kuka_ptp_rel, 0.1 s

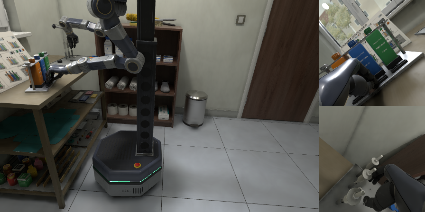R joints 50 61 -52 46 8 -84 76, 542 -593 865, 0 0 -100, 0 -100 0, 39, tips 15 20 124, 24 73 125, 7 74 126, -10 40 66, -21 39 59. L joints 29 -28 -44 98 -86 -15 71, 438 51 790, 58 -2 -82, -82 2 -58, 0, tips 12 -48 121, 21 -48 125, 4 -53 127, -12 -47 121, -28 -49 110. Torso joints 577. Base. Camera -144 1173 1199, -5 -89 -45, -100 3 5

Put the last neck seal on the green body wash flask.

R: PTP_REL {A1 -0.19, A2 -0.37, A3 -0.01, A4 -0.82, A5 -0.23, A6 0.95, A7 0.23}
R: GRIP(38.7)
